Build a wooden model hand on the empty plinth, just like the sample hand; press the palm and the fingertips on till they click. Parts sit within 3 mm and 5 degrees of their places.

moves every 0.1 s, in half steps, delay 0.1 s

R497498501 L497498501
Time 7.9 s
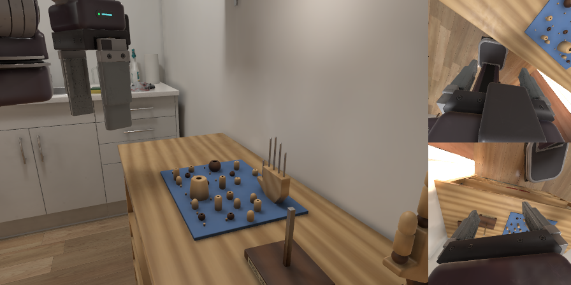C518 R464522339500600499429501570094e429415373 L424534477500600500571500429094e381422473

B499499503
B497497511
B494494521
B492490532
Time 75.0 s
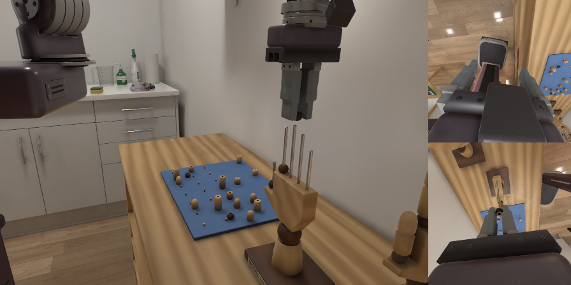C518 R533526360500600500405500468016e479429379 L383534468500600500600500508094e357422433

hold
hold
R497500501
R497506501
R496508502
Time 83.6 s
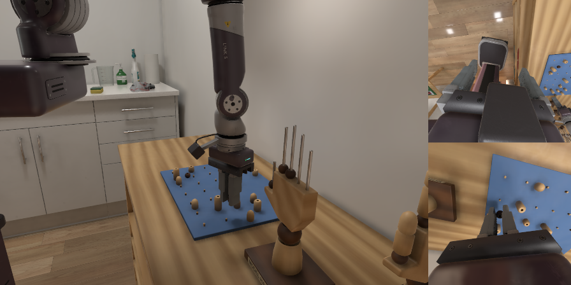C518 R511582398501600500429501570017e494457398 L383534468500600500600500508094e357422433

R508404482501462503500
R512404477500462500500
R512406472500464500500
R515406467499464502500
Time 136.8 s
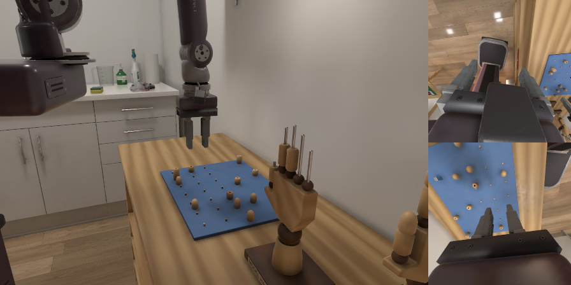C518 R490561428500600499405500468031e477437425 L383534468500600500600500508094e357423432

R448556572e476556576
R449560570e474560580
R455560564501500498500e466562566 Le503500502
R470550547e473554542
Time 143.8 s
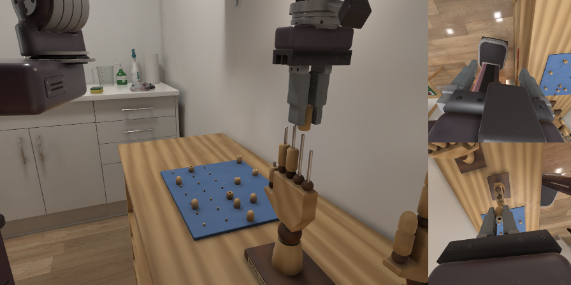C518 R535527355500600500405500468018e481431376 L383534468500600500600500508094e357422432

R496508502
R497508501
R497504501
R497502501
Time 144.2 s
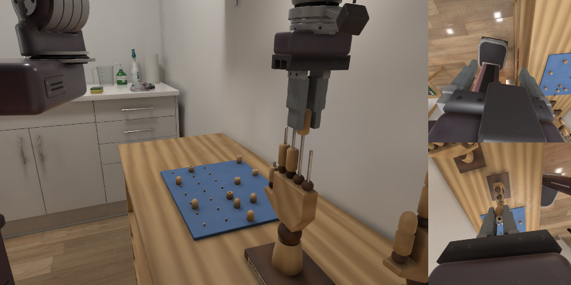C518 R534528355500600500405500468018e481431376 L383534468500600500600500508094e357422432

R496504502
R497504501
R498506499
hold
R500498500
hold
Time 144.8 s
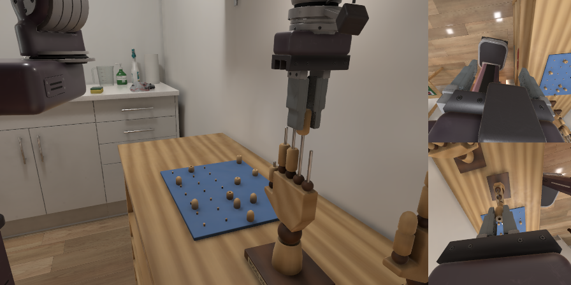C518 R534528355500600500405500468018e482431376 L383534468500600500600500508094e357423432

hold
hold
hold
hold
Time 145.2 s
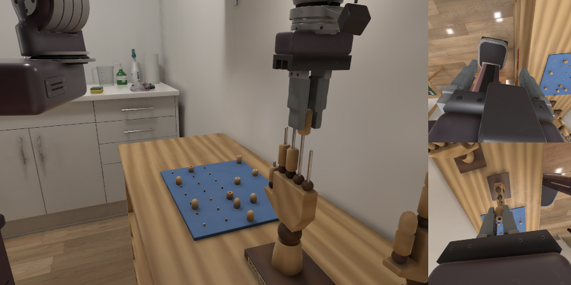C518 R535528355500600500405500468018e482431376 L383534468500600500600500508094e357423432

hold
hold
R498500499
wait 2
R499500502
R498500503
R495500504
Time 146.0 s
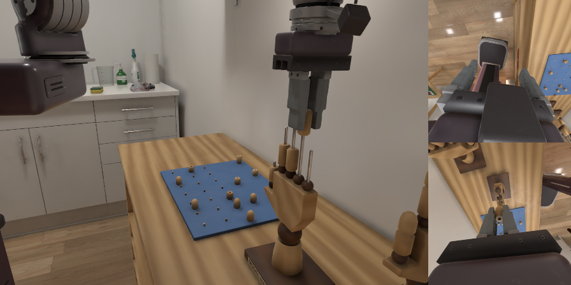C518 R535528355500600500405500468018e482432376 L383534468500600500600500508094e357422432

hold
R495500501
R496500500
hold
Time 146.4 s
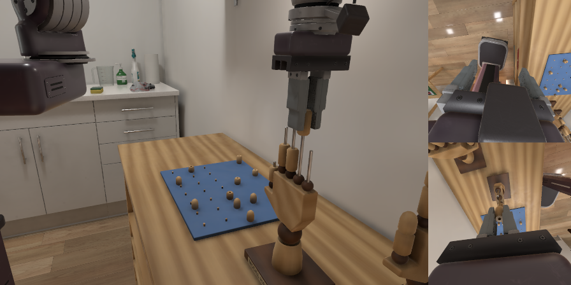C518 R534528355500600500405500468018e481431376 L383534468500600500600500508094e357423432

R500500500
R499502502
hold
hold
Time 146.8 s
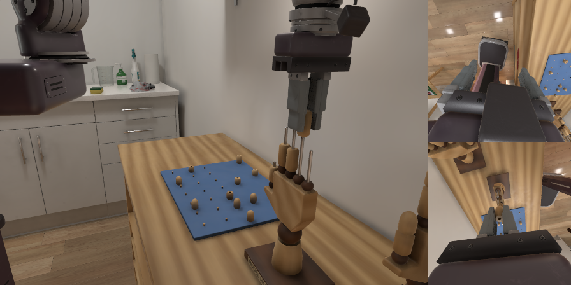C518 R535529355500600500405500468018e482432376 L383534468500600500600500508094e357423432

R498502503
R498504503
R498504503
R498504503
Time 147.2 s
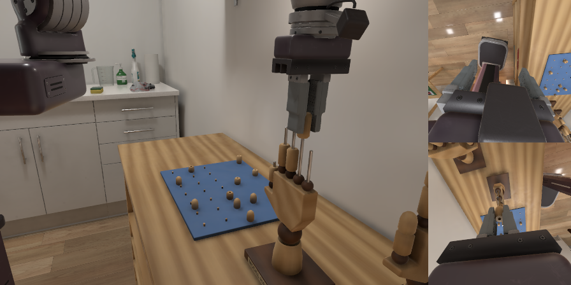C518 R535530355500600500405500468018e482432376 L383534468500600500600500508094e357422432

hold
hold
R496502502
R496520502
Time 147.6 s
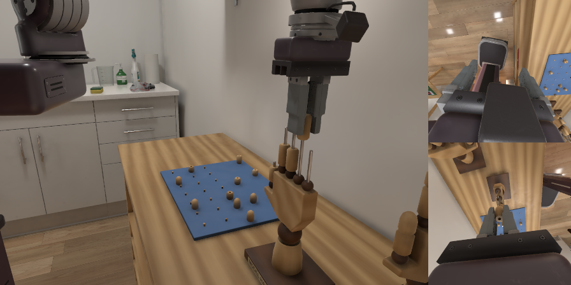C518 R535530355500600500405500468018e482432376 L383534468500600500600500508094e357423432

R497540501
R497558501
R497564501
R497548501
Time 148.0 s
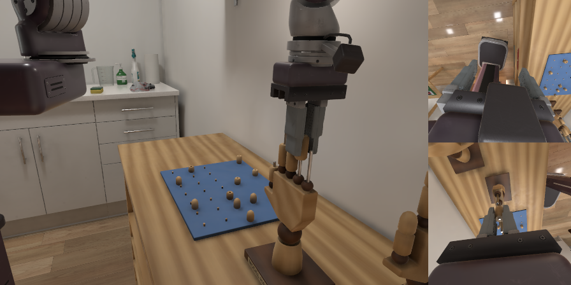C518 R534540355499600500405499468018e485437375 L383534468500600500600500508094e357423432

R497528501499500497514
R497512501499500497509
R496502502500500500500
R497498501
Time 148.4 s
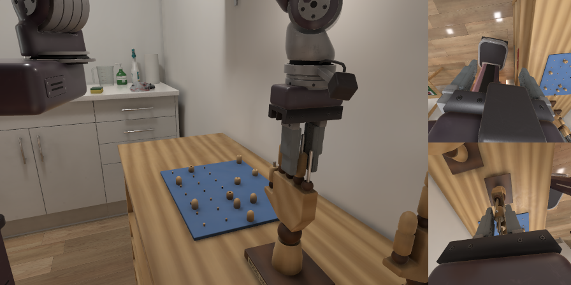C518 R534546355500600500405500468027e487441374 L383534468500600500600500508094e357422432

hold
hold
hold
R497474501
R497448501
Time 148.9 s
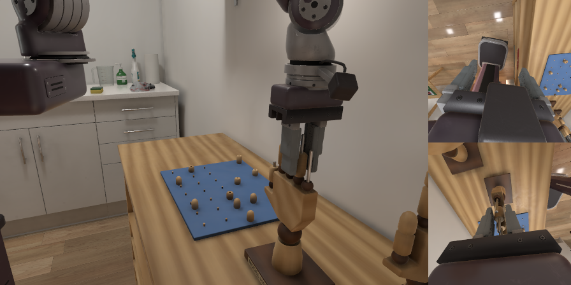C518 R534546355500600500405500468027e487441374 L383534468500600500600500508094e357422432

R497424501
R497412505
R489430526
R479464551
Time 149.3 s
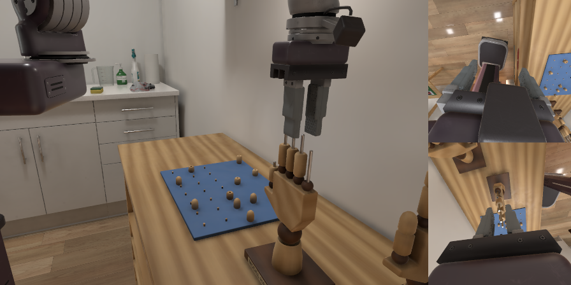C518 R534529356501600500405501468027e482432376 L383534468500600500600500508094e357422432

R472502574
R466530589
R464548592
R465556591500500500505
